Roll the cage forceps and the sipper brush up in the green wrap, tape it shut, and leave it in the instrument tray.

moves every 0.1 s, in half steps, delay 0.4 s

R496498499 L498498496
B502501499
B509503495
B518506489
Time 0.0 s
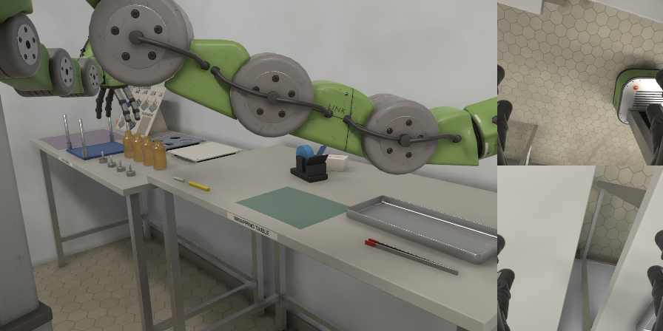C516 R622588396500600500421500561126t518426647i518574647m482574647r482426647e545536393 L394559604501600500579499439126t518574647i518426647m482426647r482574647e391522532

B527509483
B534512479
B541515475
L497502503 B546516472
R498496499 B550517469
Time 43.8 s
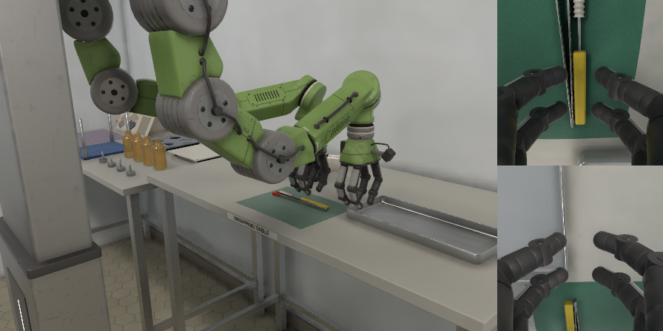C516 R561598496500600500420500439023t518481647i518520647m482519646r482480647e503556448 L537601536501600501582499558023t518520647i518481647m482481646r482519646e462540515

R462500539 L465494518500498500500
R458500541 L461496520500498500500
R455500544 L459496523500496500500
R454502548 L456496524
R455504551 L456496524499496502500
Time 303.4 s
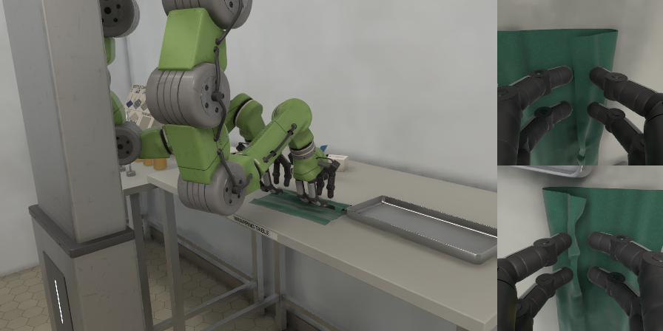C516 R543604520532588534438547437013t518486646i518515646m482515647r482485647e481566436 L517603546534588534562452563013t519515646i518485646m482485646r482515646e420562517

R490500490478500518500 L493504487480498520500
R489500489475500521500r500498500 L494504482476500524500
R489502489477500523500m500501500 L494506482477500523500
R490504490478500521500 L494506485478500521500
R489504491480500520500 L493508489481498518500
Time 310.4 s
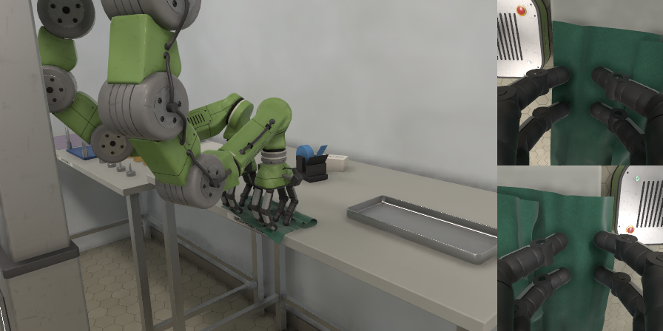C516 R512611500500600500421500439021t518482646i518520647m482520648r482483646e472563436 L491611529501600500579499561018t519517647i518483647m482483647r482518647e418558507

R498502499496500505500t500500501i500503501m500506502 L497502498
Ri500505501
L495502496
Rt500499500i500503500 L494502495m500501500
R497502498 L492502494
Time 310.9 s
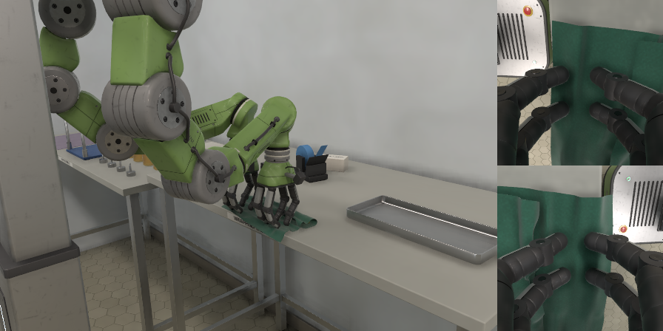C516 R513611500495600497421494439013t518482646i518512645m482513646r482483647e474561439 L491611529497600498579504561017t519516646i518482647m482482647r482517646e420557508

L492502494t500502501
Rr500500499 L491502493
Rr500501500 L491502493
Rr500501500 L489502491t499501500
Rr500500501 L486502492t499500500
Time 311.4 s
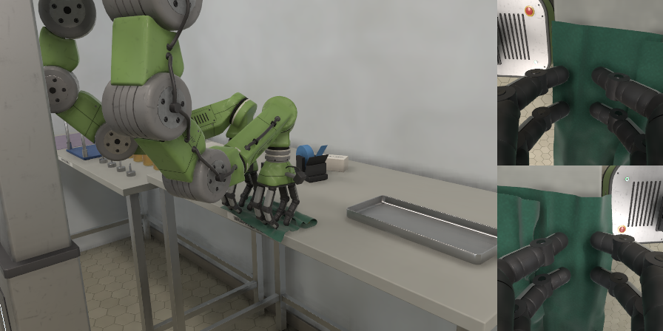C516 R513611500495600496421493439019t519482647i518517646m482517647r482483647e474561440 L490611529497600497579504561019t519517646i518482647m482483647r482517646e420557508

L486502492
Rr500499500 L487502490
Rt499500501 L489502491r500499500
Lt501499500
hold
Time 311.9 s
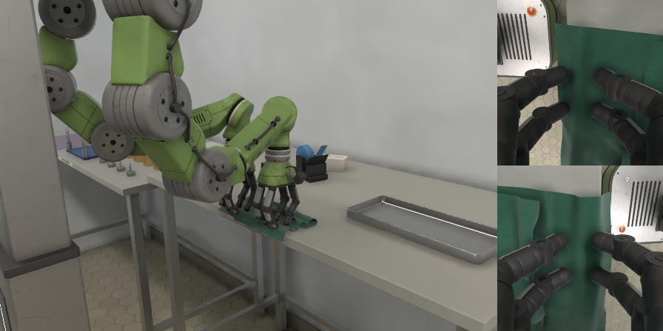C516 R513611500495600496421493439019t519482647i518517646m482517647r482483647e474561440 L488610527497600498579504561020t518518647i518482647m482483647r482518647e417557507

R497504498
Rt500499500
hold
R497498495504500495500t501499500 L497498500504500495500
R493492489510500487500 L495490503509500489500
R491486485515500481500 L492482507514500483500
R490482484516500480500 L492480507515498481500
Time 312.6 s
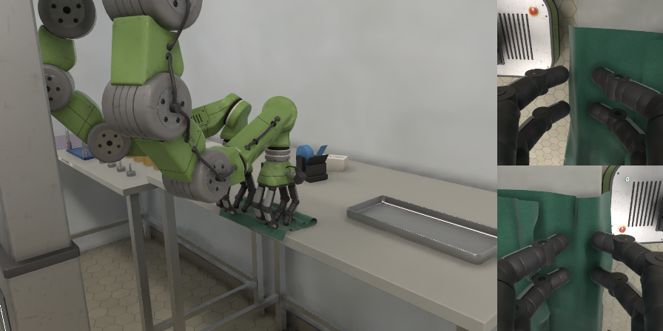C516 R513611500495600496421493439018t518483647i518517646m482517647r482483646e474561440 L487610526497600497579504561019t519517647i518482647m482483647r482517647e416557506

R490482484516500480500 L493480505515498481500
R491484485516500480500 L497482508516500482500
R495488491512500484500 L498486506514500486500i500501500
L498494503506500492500
L500498500
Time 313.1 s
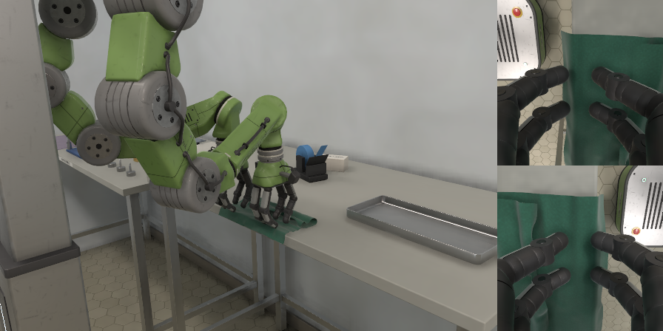C516 R512608498506600505421507439019t519483647i518517646m482517647r482483646e469563432 L486608528507600505579491561019t519517647i518482647m482483647r482517647e409559504

hold
Rm500501500 Lm500499500r500501500
R495500496502500497500t500494500i500506500m500506500r500494500 L495500496502500497500t500506500i500494500m500494500r500506500
R492500491507500491500t500488500i500512500m500512500r500488500 L491502493507500491500t500511500i500488500m500488500r500512500
R487500487511500486500m500511500 L487504490511500486500t500511500i500488500m500488500r500512500
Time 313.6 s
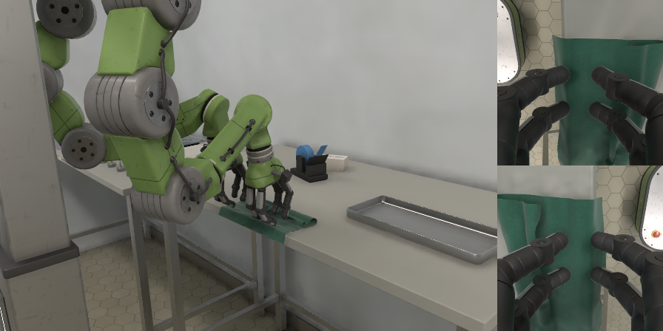C516 R511606497516598513422521440019t519483647i518517646m482517647r482483646e464564424 L486605529517598513577479560018t519517647i518483647m482483647r482517647e403560502

R486500489512500484500i500508500m500508500 L486504489512500484500t500507500m500492500r500508500
R486502489512500484500 L487504490512500484500
R489504491512500484500 L489504491512500484500
R490504490512500484500 L489506491514500483500
R490504490514500483500 L489508491514502483500
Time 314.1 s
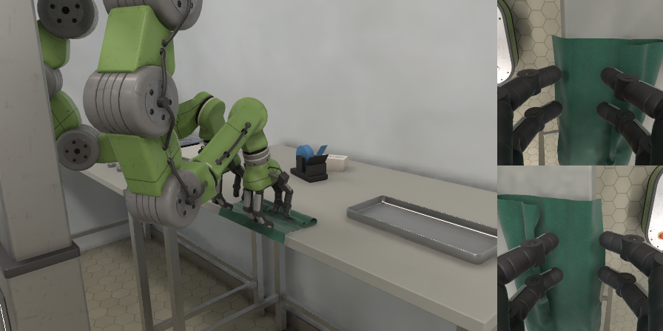C516 R510606496522596517424527441038t519473647i518526646m482526647r482474647e462565419 L485606528522596517576472559037t519527647i518474647m482474647r482526647e398560501

R489504491514500483500 L487508490514502483500
R489506491516500482500 L489506491514500483500
R491508493515500481500 L489508494515500481500
R494508495515500481500 L494510495515500481500
R495510496514500483500 L495514496514500483500
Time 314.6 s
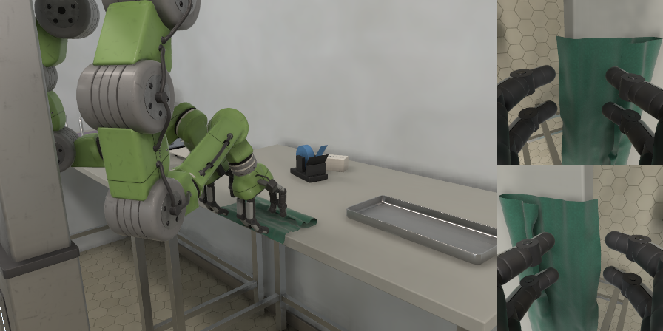C516 R508607494535590527429544445043t519471647i518530646m482530647r482471647e457564407 L483607526535589528571455555043t519530647i518470647m482470647r482530647e385561501

R495512496514500486500 L497514498512500484500
R497514495511500486500 L497514498511500486500
R497512498510500487500 L497512498510500487500
R498512499509500489500 L497512498510500487500
R498512499509498489500 L497512498509502489500
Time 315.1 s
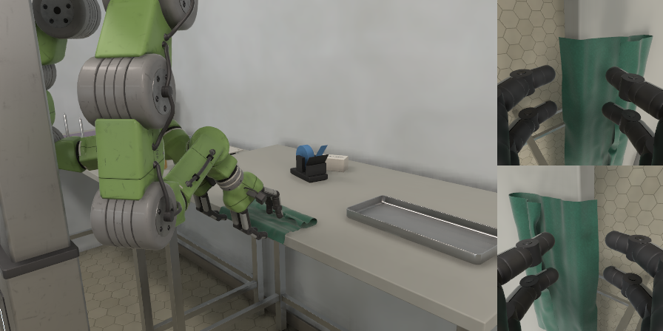C516 R506608493548579537437561452043t519471647i518530646m482530647r482471647e457562395 L481609525548579538562438548043t519530647i518470647m482470647r482530647e375560504

R497514498509498489500 L497512498509502489500
R497514498507500491500 L498512499506500489500
R498514499507500491500 L497512498507500491500
R498512499507500491500 L498512499507500491500
R497514498507500491500 L497512500507500491500
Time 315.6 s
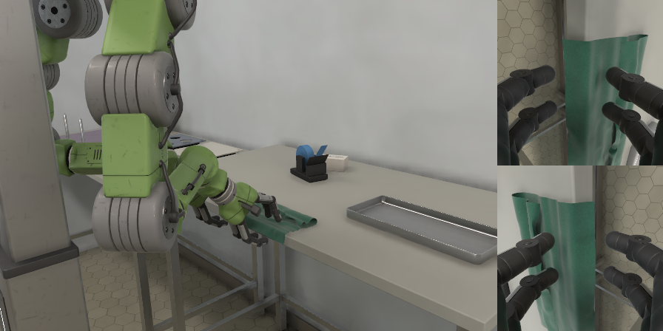C516 R506612492557569544445572458043t519471647i518530646m482530647r482471647e460561388 L481612525557568545555427541043t519530647i518470647m482470647r482530647e369559508

R498512499506500492500 L500510500506500492500
R502508501505500494500 L502508501504500495500
R503504505 L505506504502500497500
R508504506501500498500 L505504507502500497500
R509504507501500498500 L508502506
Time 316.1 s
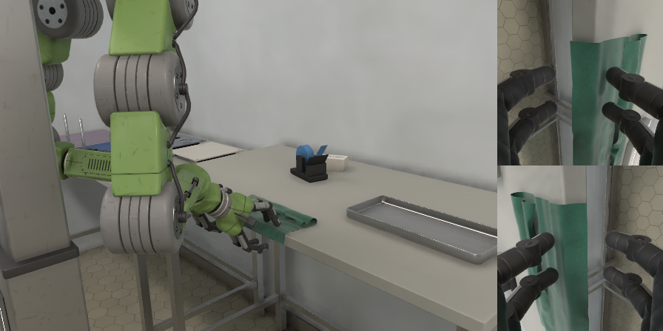C516 R505615492563561549451579463043t519471647i518530646m482530647r482471647e463560387 L480615525563560549548420537043t519530647i518470647m482470647r482530647e368559511

R509502507 L509502507
R509500507501500498500 L509502507
R511500509 L509500507501500498500
R509500507 L509500507
R509500507 L509500507
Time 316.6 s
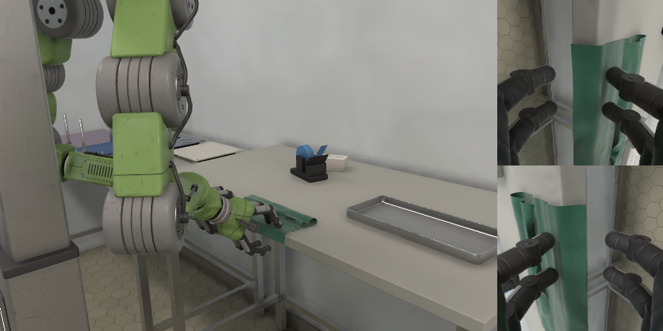C516 R507616493564559550453581465043t519471647i518530646m482530647r482471647e463561388 L482616526564558551546418535043t519530647i518470647m482470647r482530647e369560511

R509500507 L508500506
R509500507 L508500506
hold
R502498501501500498500 L503498502
L500498500
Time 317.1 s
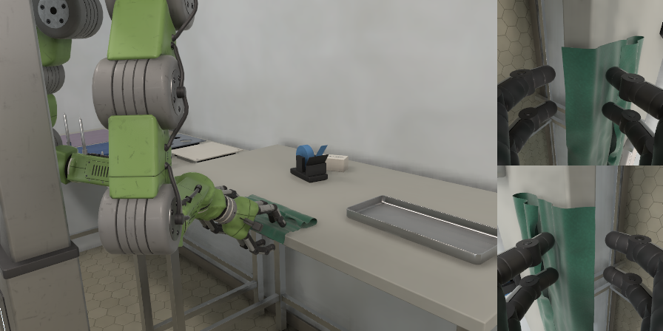C516 R509616495564558550454582465043t519471647i518530646m482530647r482471647e461562390 L484616528565557551545418534043t519530647i518470647m482470647r482530647e371561508

hold
hold
R498498499 L501496498
R497494500 L502492497
R497490500 L502490497498500499500
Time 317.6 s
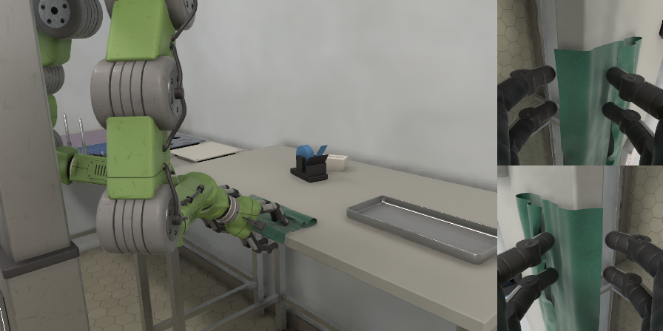C516 R511616496565557550454582465043t519471647i518530646m482530647r482471647e460562391 L485616529565557551545418534043t519530647i518470647m482470647r482530647e371561507

R500490500 L500492497
R501490498 L498492499
R500490497 L498492499
R498490499 L498492499
R497490500 L498490499
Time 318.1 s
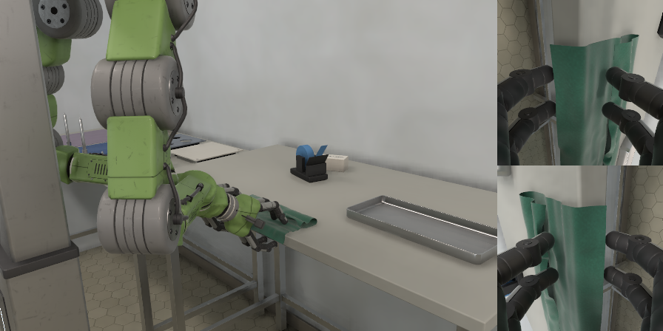C516 R510615496565557551455582465043t519471647i518530646m482530647r482471647e460562390 L486615528565557550545418535044t519530647i518470647m482470647r482530647e371561508

R497490500499500502500 L498490499
R498492499 L498490499
R498490499499500502500 L498490499499500502500
R500490500500500503500 L498490499
R500490500499500504500 L500490500498500503500
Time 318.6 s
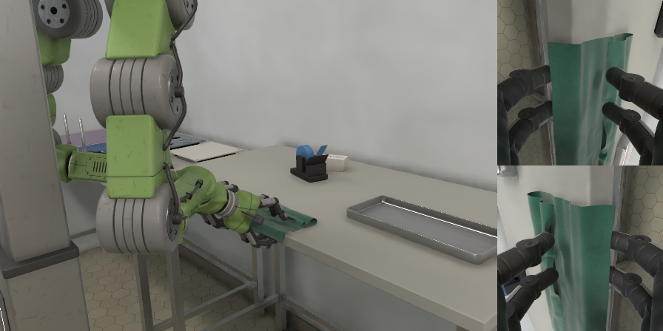C516 R510612496565557550454582465043t519471647i518530646m482530647r482471647e460562390 L485613528565557550545418535044t519530647i518470647m482470647r482530647e370560508

R501492498498500503500 L500490500
R502492501 L500488500499500502500
R502492501499500502500 L500490500498500503500
R502490501498500503500 L502490501
R503492500 L502490501498500503500
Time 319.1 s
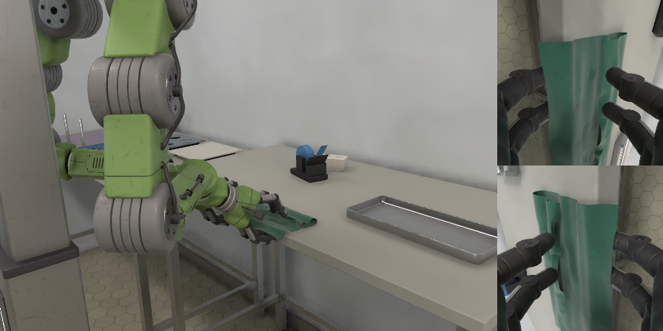C516 R510610496563560550452580464043t519471647i518530646m482530647r482471647e460561389 L485610528564559550546419536044t519530647i518470647m482470647r482530647e370560508

R502494501 L502492501
hold
hold
hold
Rt500501500m500499500 Lt500499500i500501500m500501500r500499500
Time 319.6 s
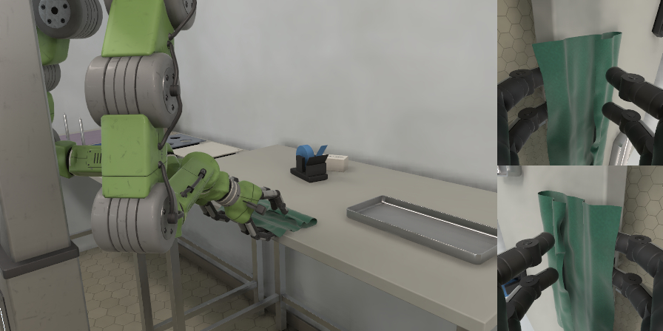C516 R511608496562561549451579463043t519471647i518530646m482530647r482471647e459561390 L485608528563561548548421537044t519530647i518470647m482470647r482530647e370560507

R495504496t500505500i500496500m500494500r500505500 L495504496t500495500i500506500m500506500r500495500
R492508494 L492506494
R490510490t500505500i500496500m500494500r500505500 L492508494t500495500i500506500m500506500r500495500
R492508491498500499500t500505500i500496500m500494500r500505500 L494506495t500495500i500506500m500506500r500495500
R492506494t500505500i500496500m500494500r500505500 L494506495t500495500i500506500m500506500r500495500
R494506495t500505500i500496500m500494500r500505500 L494504495t500495500i500506500m500506500r500495500
R495504496t500505500i500496500m500494500r500505500 L495504496t500495500i500506500m500506500r500495500
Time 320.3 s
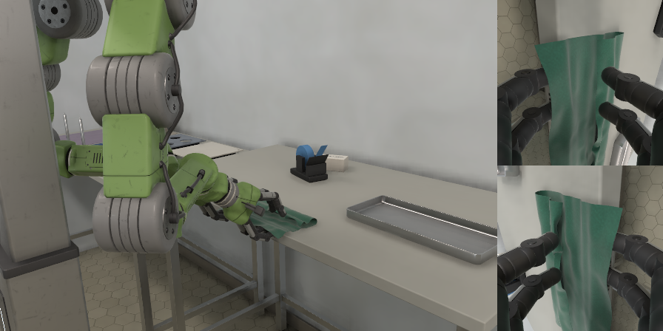C516 R509609495562561549451579463035t519476647i518526646m482524647r482475646e460561389 L484609527563561549548421537033t519525647i518475647m482475647r482525647e370559508

R497502498t500505500i500496500m500494500r500505500 Lt500495500i500506500m500506500r500495500
Rt500505500i500496500m500494500r500505500 Lt500495500i500506500m500506500r500495500
Rt500505500i500496501m500494500r500505500 Lt500495500i500506500m500506500r500495500
Rt500505500i500496501m500494500r500505500 Lt500495500i500506500m500506500r500495500
Rt500505500i500495500m500494500r500505500 Lt500495500i500506500m500506500r500495500
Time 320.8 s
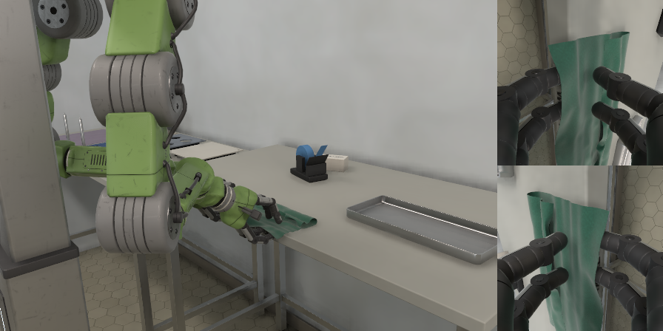C516 R508611494562561548451579463022t519483647i518521646m482517647r482481647e461561388 L483610526563561549548421537018t519517647i518483647m482483647r482519647e369559509

Rt500505500i500494500m500494500r500505500 Lt500495500i500506500m500506500r500495500
Rt500505500i500494500m500494500r500505500 Lt500495500i500506500m500506500r500495500
Rt500505500i500494500m500494500r500505500 Lt500495500i500506500m500506500r500495500
Rt500505500i500494500m500494499r500506500 Lt500494499i500507499m500506499r500494500
Rt500505500i500494500r500507499 Lt500492499r500493499
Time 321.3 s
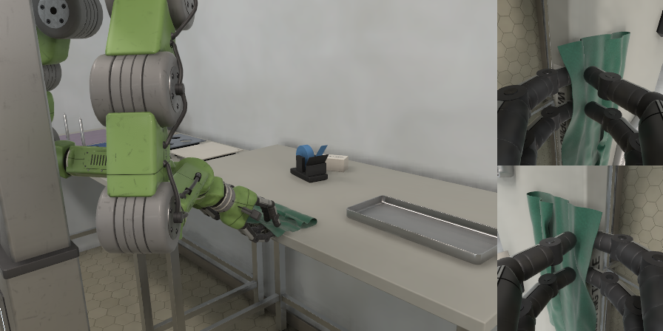C516 R508611494562561548451579463009t519491647i518515647m482508647r482489647e461561388 L483610526563561548548421537002t519510647i518492647m482492647r482512647e369559509

Ri500493499r500508498 Lt500497498i500504498r500492498
Rt500503499i500491499m500495498r500504498 Lt500492497i500511496m500510496r500491497
Rt500507497i500491496m500489495r500510496 Lt500486493i500520490m500519490r500482491
Rt500513493i500482491m500480490r500519491 Lt500480490i500528485m500527485r500474486
Rt500520490i500475486m500472485r500527486 Lt500479489i500530483m500529483r500472484
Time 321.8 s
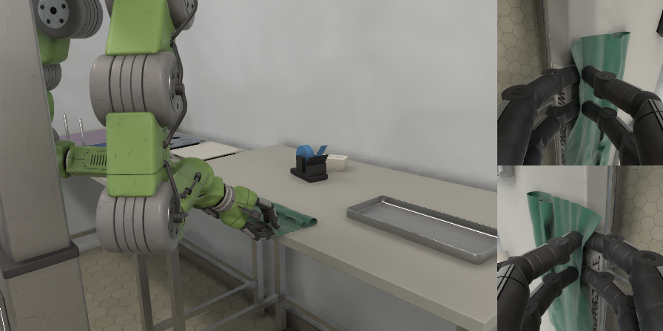C516 R508611494562561548451579463000t519496648i518510648m482506649r482491648e461561388 L483610526563561548548421537000t519508649i518493649m482494649r482509648e369559509

Rt500520489i500473485m500471483r500529485
hold
Rm500471483
hold
hold
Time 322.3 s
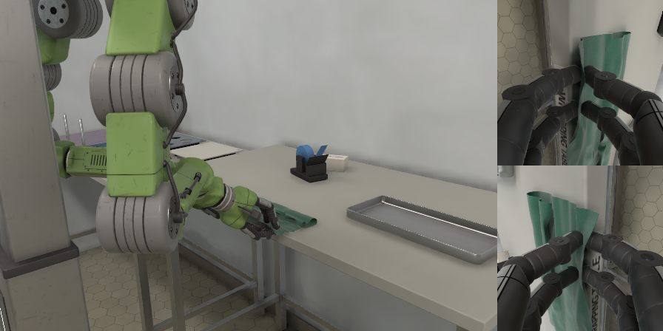C516 R508611494562561548451579463000t519497648i518509648m482506649r482491648e461561388 L483610526563561549548421537000t519508648i518494648m482495648r482508648e369559509

hold
hold
hold
hold
hold
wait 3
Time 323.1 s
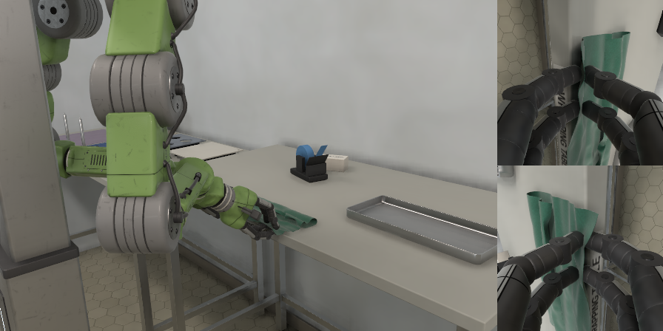C516 R508611494562561548451579463000t519497648i518510648m482506649r482491648e461561388 L483610526563561548548421537000t519508648i518494648m482495648r482509648e369559509

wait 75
R500498500499502502500 L500498500
R502494501498502503500 L502494501499498504500
R502490504496500505500 L502490501498498506500
R505488504495500506500 L503488502495500506500
R505488504494500508500 L502488504495500506500
R505488504494500508500 L502488504494500508500
R505488504495500506500 L503488502494500508500
R498502499502500497500 L498504499502500497500
hold
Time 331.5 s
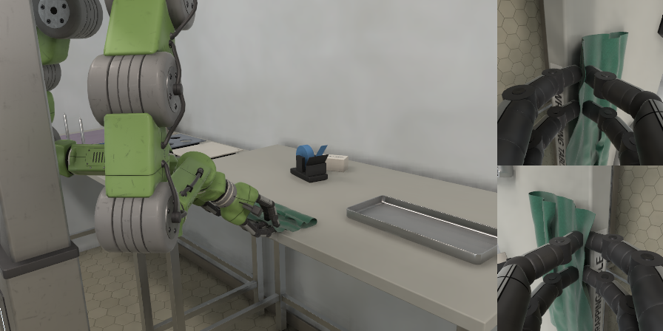C516 R508609494561565547449576461000t519497648i518510648m482506649r482491648e460561389 L484608526561564548550423539000t519508648i518494648m482495648r482509648e370559508

R497506498
hold
hold
hold
hold
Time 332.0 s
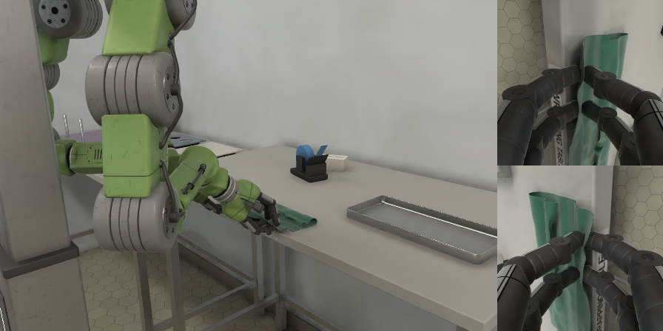C516 R508608494559566546447575460000t519497647i518510648m482506649r482491648e459561390 L484608527560565547552424540000t519508648i518494648m482495648r482509648e370559507

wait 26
R502492501496500505500 L502492501495500506500
R505486504493500509500 L506484502491500511500
R506480505490500513500 L508482503489500514500
R506482505489500514500 L508484506489500514500
R507482508489500514500 L508484506489500514500
R507484508488498516500 L509484505488500516500
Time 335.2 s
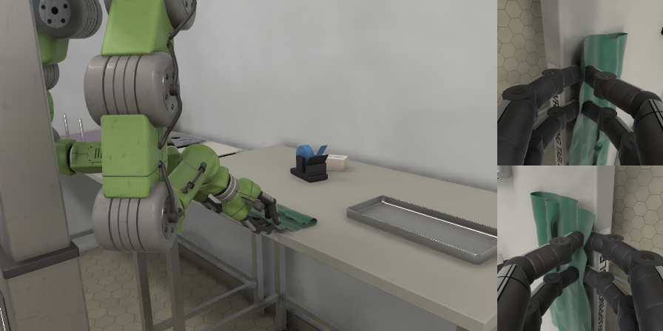C516 R509607495558569544445573458000t519497647i518510648m482506649r482491648e458561392 L484606527557568545554427542000t519508648i518494648m482495648r482509649e372559506

R507486508488498516500 L509484505488500516500
R509486507488500516500 L508486506488500516500
R509486507488500516500 L508488506486500517500
R511488506486500517500 L509488507486500517500
R511490509486500517500 L511488509486500517500
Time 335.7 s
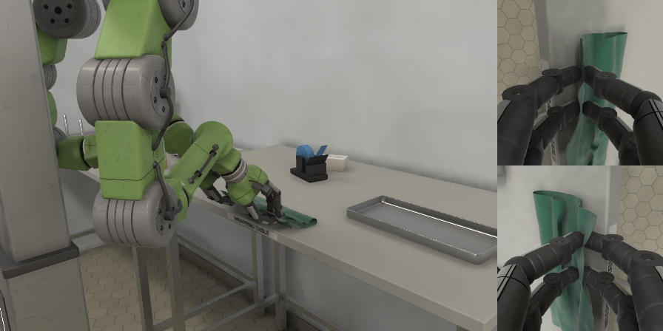C516 R510603496549579538438562452000t519497647i518509648m482506649r482491648e457563399 L486603528549578538562438548000t519508648i518494649m482495648r482509649e378560502

R511490509486502517500 L510490510486500517500
R511490509484500518500 L510490510485500519500
R513490510484500518500 L511492509485500519500
R513492510485500519500 L514492508485500519500
R512492507485500519500 L513494510485500519500
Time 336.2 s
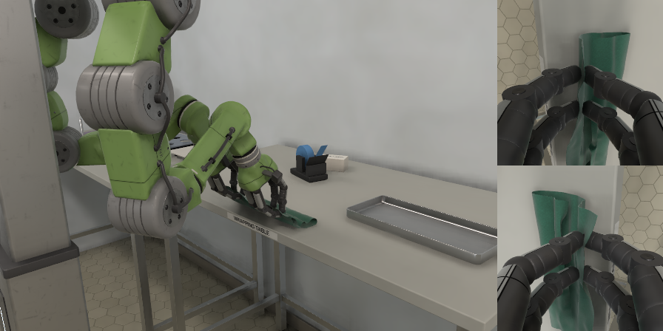C516 R512601498536589529430546446000t519497647i518509648m482506649r482492648e458564411 L488600530537588529570453554000t519508648i518494649m482495648r482509648e389561501

R508494503490500513500 L508494506
Rr500528485 L502498501498500506500
hold
hold
hold
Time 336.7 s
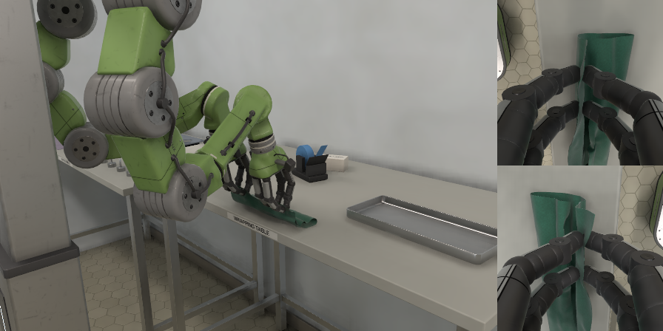C516 R515599500521596517424527441000t519497647i518509648m482506649r482492648e465564425 L491599532522596516576473559000t519507648i518494649m482495648r482509648e404559503

hold
hold
hold
hold
hold
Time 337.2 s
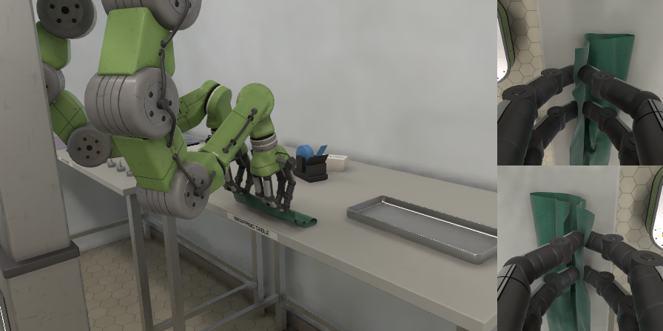C516 R515599500521597516424526441000t519497647i518509648m482506649r482492648e466563427 L491599532521596517576473559000t520506647i518493649m482495648r482509648e406559503

hold
hold
hold
hold
L498498499
hold
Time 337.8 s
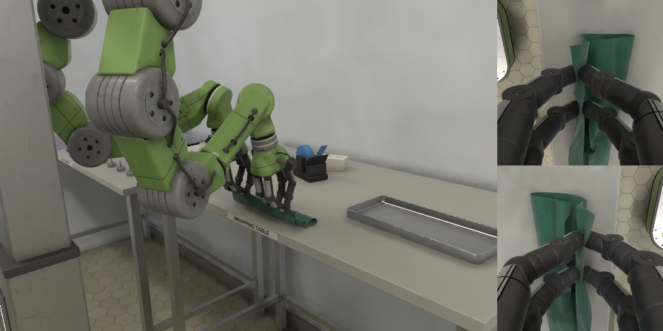C516 R515599500521597516424526441000t519497647i518509648m482506649r482492648e466563427 L491599532521596517576474559000t519506647i518493649m482495648r482509648e406559503

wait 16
B502500500
B511500500
B524500500
B536500500
B540500500
B536500500
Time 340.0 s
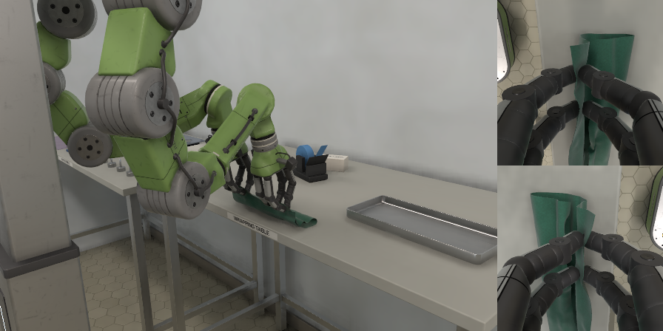C516 R516599500521596516424526441000t519497647i518509648m482506649r482492648e467563428 L491599532521596517576473559000t519506647i518493649m482495648r482509648e407559504

B524500500
hold
hold
hold
hold
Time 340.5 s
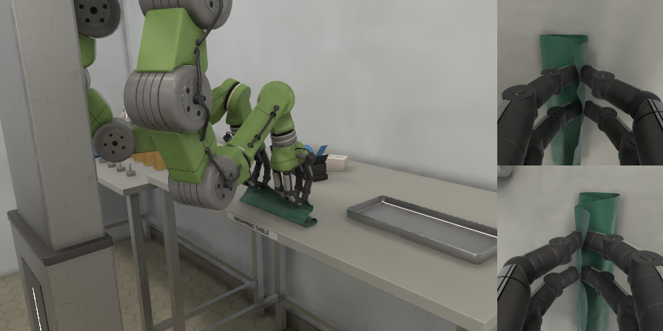C516 R531600512520597516423525441000t519497647i518509648m482506649r482492648e480563438 L506600544520597516577474559000t519506647i518493649m482495648r482509648e420559514

hold
hold
hold
hold
hold
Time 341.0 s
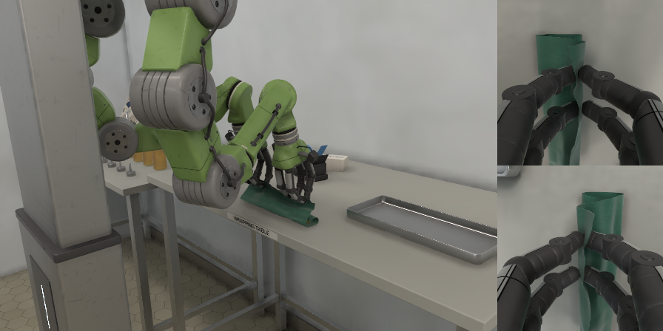C516 R528598510521596516424527441000t519497647i518509648m482506649r482492648e480563438 L503598542521596517576473559000t519506647i518493649m482495648r482509648e420559514

hold
hold
hold
hold
L502500501
